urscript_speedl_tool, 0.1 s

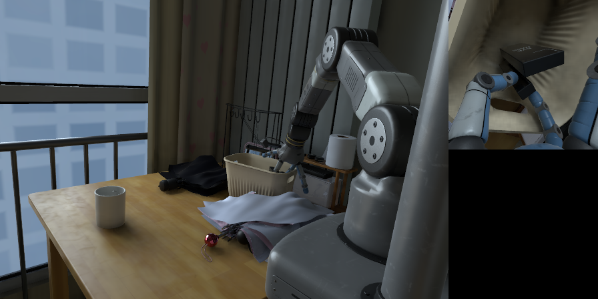R 215 308 991, -9 92 39, 79 -18 59, 24, tips 0 -18 123, 96 0 108, 0 19 123, -96 0 108. Camera 427, 2 23 97, 100 -7 0

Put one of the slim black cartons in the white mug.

speedl(in_tool([0.000, 0.000, 0.000, 0.00, 0.00, 0.00]), a=5)
rq_move(225)
set_thumb([0.000, 0.012, 0.000])
set_index([0.000, 0.000, 0.000])
set_middle([0.000, 0.000, 0.000])
set_ring([0.000, 0.000, 0.000])
